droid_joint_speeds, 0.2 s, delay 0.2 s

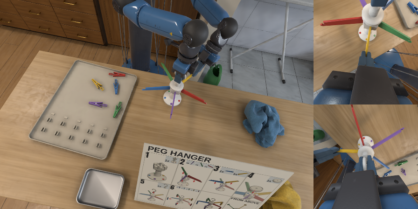R joints -31 22 87 0 -109 -11, 492 32 991, 0 0 -100, 66 -75 -1, 12. L joints 5 -9 107 30 -84 -66, 436 136 926, 26 -47 -84, -88 -48 -1, 4. Torso joints 806. Camera 852 -205 1556, -41 19 -89, 24 97 9

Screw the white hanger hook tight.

[0.02, -0.03, 0.04, 0.03, 0.02, 0.38, 0.90, 0.00, 0.00, 0.00, 0.00, 0.00, 0.00, 1.00, 0.000]
